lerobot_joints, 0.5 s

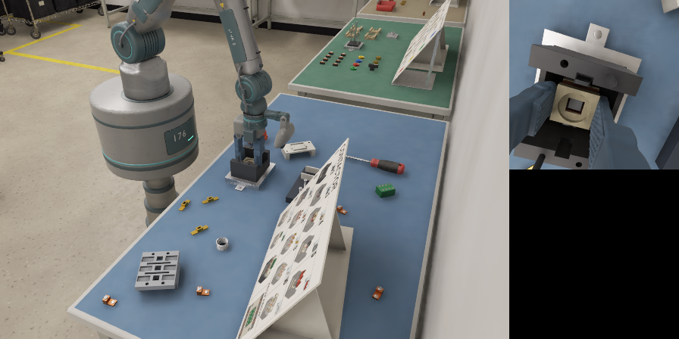R joints 3 38 123 1 18 78, 475 -25 47, 1 0 -100, 99 13 1, 41. Torso joints 269. Base. Camera 1029 -874 732, -45 69 -57, 84 54 -2
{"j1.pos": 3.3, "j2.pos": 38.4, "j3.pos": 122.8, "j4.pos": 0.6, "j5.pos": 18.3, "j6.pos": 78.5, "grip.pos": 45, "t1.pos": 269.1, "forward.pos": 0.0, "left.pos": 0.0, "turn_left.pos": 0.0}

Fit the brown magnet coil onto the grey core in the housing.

{"j1.pos": 3.3, "j2.pos": 38.6, "j3.pos": 122.3, "j4.pos": 0.5, "j5.pos": 18.6, "j6.pos": 78.5, "grip.pos": 62, "t1.pos": 268.8, "forward.pos": 0.0, "left.pos": 0.0, "turn_left.pos": 0.0}
